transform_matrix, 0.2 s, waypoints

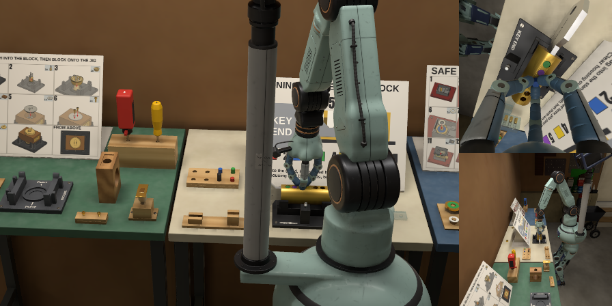R 329 102 91, 0 1 -100, 100 1 0, 7, tips 0 -11 146, 11 6 146, -9 5 146. Base. Camera -1268 193 1163, 85 5 -53, 7 -100 1
matrix: -0.012 1.000 0.001 0.329 1.000 0.012 0.015 0.102 0.015 0.001 -1.000 0.091; gripper: 0.007; thumb: 0.000 -0.011 0.146; index: 0.011 0.006 0.146; middle: -0.009 0.005 0.146
base: 0.000 0.000 0.000

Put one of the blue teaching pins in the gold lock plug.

gripper: 0.000; thumb: 0.000 -0.009 0.145; index: 0.008 0.004 0.144; middle: -0.005 0.003 0.144
